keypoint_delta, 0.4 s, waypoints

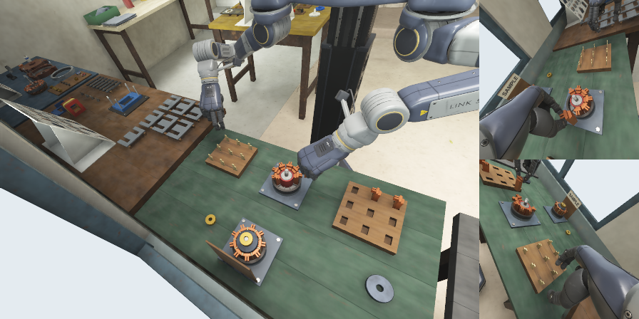R -157 513 614, 0 100 0, -4 0 -100, 52, tips 15 14 124, 24 81 126, 6 80 125, -10 40 66, -21 39 59. L 111 511 351, -1 100 10, 99 0 14, 0, tips 16 -38 124, 17 -57 126, 7 -45 63, -11 -43 56, -22 -41 51. Base. Camera 1441, -13 77 63, 99 17 0

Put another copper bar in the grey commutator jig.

R500500500500500495500500504t500501500r500500500l500500499 L476502501483499509490499491t502484494i502515494m500500500r500500500l501500500 B500500500
